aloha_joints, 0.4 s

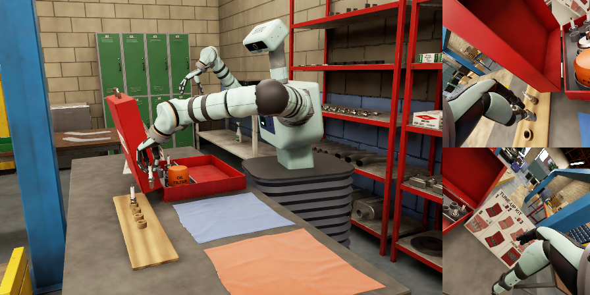R joints 4 86 54 117 -134 129 158, 348 -439 336, 0 0 -100, 100 0 0, 81, tips 13 -10 103, 18 89 104, 3 90 105. L joints 88 81 -82 102 109 -50 24, 555 255 151, -3 -6 -100, -86 51 -1, 3, tips 13 -29 104, 18 -43 106, 3 -46 105. Torso joints 230. Base. Camera 518 1314 448, -17 -96 -22, -98 18 -3
[1.544, 1.412, -1.426, 1.774, 1.899, -0.864, 0.427, 0.03, 0.013, -0.029, 0.104, 0.018, -0.043, 0.106, 0.003, -0.046, 0.105, 0.063, 1.495, 0.944, 2.042, -2.340, 2.251, 2.766, 1.00, 0.013, -0.010, 0.103, 0.018, 0.089, 0.104, 0.003, 0.090, 0.105, 0.230, 0.000, 0.000, 0.000]

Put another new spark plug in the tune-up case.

[1.640, 1.490, -1.427, 2.078, 1.756, -0.946, 0.807, 0.00, 0.015, -0.041, 0.100, 0.017, -0.037, 0.103, 0.004, -0.041, 0.102, 0.064, 1.495, 0.941, 2.041, -2.340, 2.249, 2.767, 1.00, 0.013, -0.010, 0.103, 0.018, 0.089, 0.104, 0.003, 0.090, 0.105, 0.230, 0.000, 0.000, 0.000]
